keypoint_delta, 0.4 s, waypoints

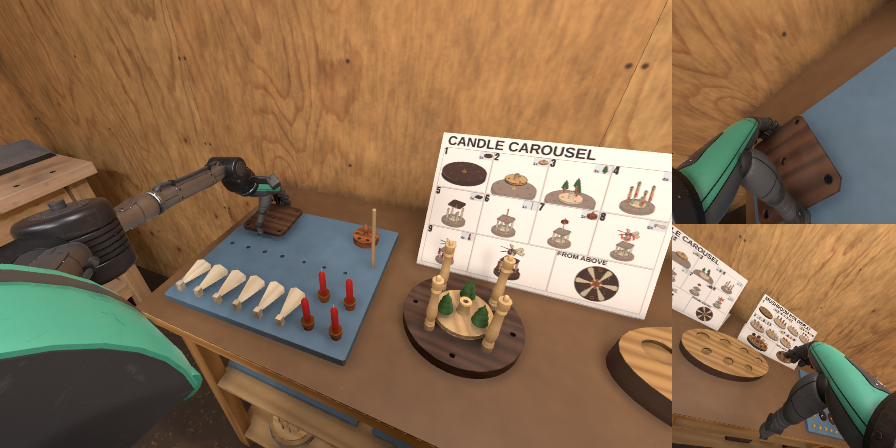R 540 177 -57, 15 97 20, 57 -25 78, 96, tips 15 -12 123, 21 106 124, 4 106 125, -13 107 122, -28 104 102. L -191 470 695, 1 100 0, -39 0 -92, 96, tips 16 21 118, 21 -114 120, 4 -113 122, -13 -113 118, -28 -105 102. Base. Head 36 32. Camera 509, -3 58 81, 100 5 0

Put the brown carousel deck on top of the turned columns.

R501499501497500499498502499 L505462496498500502498500502t497498500i500509503m500503500r500504501 B500500500
